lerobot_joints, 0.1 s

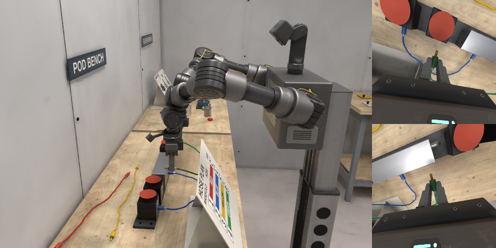R joints 107 7 -115 91 -67 17 0, 540 -76 156, 0 0 -100, -12 -99 0, 13. L joints 114 22 -127 99 -59 18 -10, 548 211 159, 0 0 -100, 9 -100 0, 13. Torso joints 830. Base. Camera 430 1339 733, 5 -94 -33, -100 -6 0
{"right_j1.pos": 107.4, "right_j2.pos": 7.2, "right_j3.pos": -115.2, "right_j4.pos": 90.6, "right_j5.pos": -66.8, "right_j6.pos": 17.2, "right_j7.pos": 0.0, "right_grip.pos": 12, "left_j1.pos": 114.0, "left_j2.pos": 21.8, "left_j3.pos": -127.4, "left_j4.pos": 98.6, "left_j5.pos": -59.2, "left_j6.pos": 17.9, "left_j7.pos": -10.2, "left_grip.pos": 12, "t1.pos": 830.4, "forward.pos": 0.0, "left.pos": 0.0, "turn_left.pos": 0.0}

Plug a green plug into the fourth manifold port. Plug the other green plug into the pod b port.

{"right_j1.pos": 105.8, "right_j2.pos": 5.7, "right_j3.pos": -116.2, "right_j4.pos": 89.2, "right_j5.pos": -65.7, "right_j6.pos": 16.1, "right_j7.pos": -2.2, "right_grip.pos": 0, "left_j1.pos": 111.1, "left_j2.pos": 22.8, "left_j3.pos": -126.1, "left_j4.pos": 97.8, "left_j5.pos": -60.2, "left_j6.pos": 15.6, "left_j7.pos": -14.5, "left_grip.pos": 0, "t1.pos": 832.6, "forward.pos": 0.0, "left.pos": 0.0, "turn_left.pos": 0.0}
